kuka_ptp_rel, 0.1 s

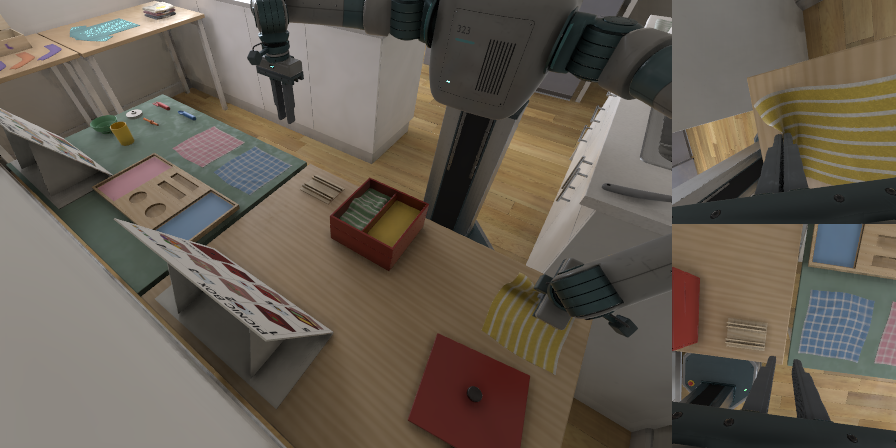R joints 85 78 -74 128 -84 99 -129, 433 -417 229, 0 0 -100, -1 -100 0, 25. L joints 92 52 -120 96 -70 87 -53, 452 380 49, -55 0 -84, 83 -1 -55, 2. Torso joints 679. Base. Camera 1027 232 722, -52 -42 -75, -60 80 -3

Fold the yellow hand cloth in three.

L: PTP_REL {A1 -0.98, A2 -1.65, A3 0.06, A4 -3.45, A5 1.59, A6 1.80, A7 -1.49}
L: GRIP(3.1)
